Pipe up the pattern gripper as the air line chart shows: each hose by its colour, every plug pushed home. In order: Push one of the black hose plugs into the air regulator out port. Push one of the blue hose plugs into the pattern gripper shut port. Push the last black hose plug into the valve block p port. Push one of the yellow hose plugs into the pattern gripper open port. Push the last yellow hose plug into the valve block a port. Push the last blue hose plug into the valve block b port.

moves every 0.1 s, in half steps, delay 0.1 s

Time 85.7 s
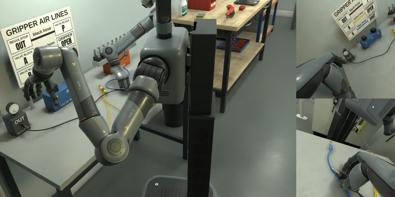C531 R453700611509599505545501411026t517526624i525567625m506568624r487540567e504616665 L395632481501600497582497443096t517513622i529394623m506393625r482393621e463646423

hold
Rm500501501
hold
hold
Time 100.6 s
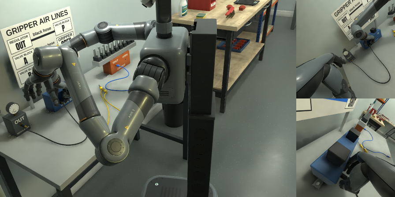C531 R374690567479597487548522585026t516525623i525567624m506567624r487541564e437614603 L395632480501600497582497443096t517513622i529394623m506393625r482393621e463646423

R503494499t500501500r500499502
R504486498
R506478499
R511472498
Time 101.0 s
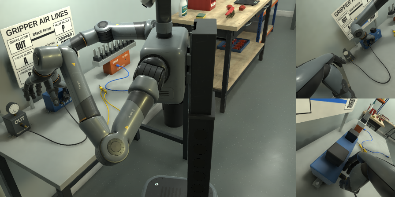C531 R375689567479597487548522585026t517525623i525568624m506567624r487540567e437613603 L395632480502600497582497443096t517513622i529394623m506393625r482393621e463646423

R530470484
R555470472501502498500
R581470480504512498500
R600470498505524496500
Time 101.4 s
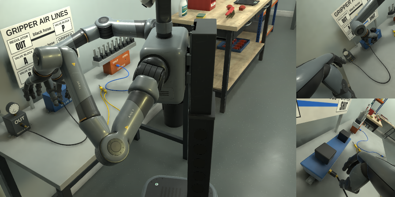C531 R383682563479597487550522584026t517526623i525568624m506567624r487540567e437609607 L395632480502600497582497443096t517513622i529394623m506393625r482393621e463646423

R598480537507534493500
R585494574508540491500e528476569
R574506598508544488500e535478574
R567510605506546487500
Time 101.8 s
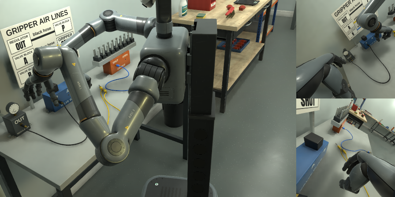C531 R405679576481598499573514567026t516526623i525568624m506567624r487540567e444603624 L396632480501600497582497443096t517513622i529394623m506393625r482393621e463646423

R564510606507546486500
R563510607507544486500
R558520600506540487500
R549530584502536489500
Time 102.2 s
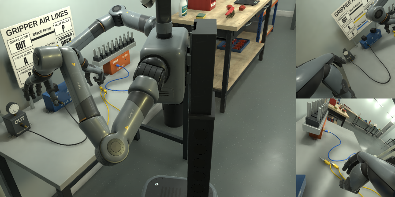C531 R416681596490599507590506544026t516526623i525568624m506567624r487540567e452603637 L395632480501600497582497443096t517513622i529394623m506393625r482393621e463646423

R534540557503522492500
R518544527502508497500
R507530507
hold
